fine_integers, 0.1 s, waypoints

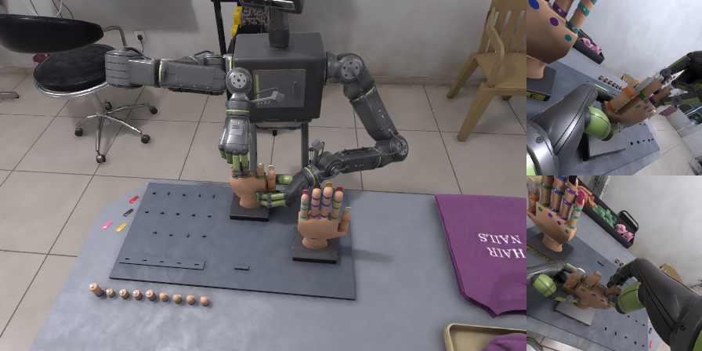R 404 -103 198, 8 -2 -100, 99 -8 8, 10, tips 15 34 123, 24 58 125, 6 60 125, -10 42 56, -22 41 51. L 410 -58 103, -9 -99 -15, -100 9 -1, 22, tips 15 -28 124, 24 -65 125, 6 -65 125, -11 -43 56, -22 -41 51. Base. Camera 1028 -11 871, -66 -4 -75, -2 100 -4
40392,-10268,19771,22586,20773,717,962,1538,3447,12347,2382,5783,12482,593,6035,12517,-962,4155,5620,-2162,4099,5135,41023,-5841,10292,12401,-13712,10817,2197,1486,-2841,12392,2427,-6535,12529,622,-6542,12543,-1058,-4319,5600,-2235,-4139,5071,0,0,0

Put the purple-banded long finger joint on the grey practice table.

40431,-10244,20271,22583,20777,725,0,1639,5313,11666,2210,4962,12173,578,4976,12060,-1061,4341,5541,-2122,4096,5124,40973,-5918,9950,12348,-13774,10727,750,1412,-5654,11292,2134,-4674,11849,596,-5014,11838,-1077,-4342,5592,-2203,-4139,5064,3,21,2
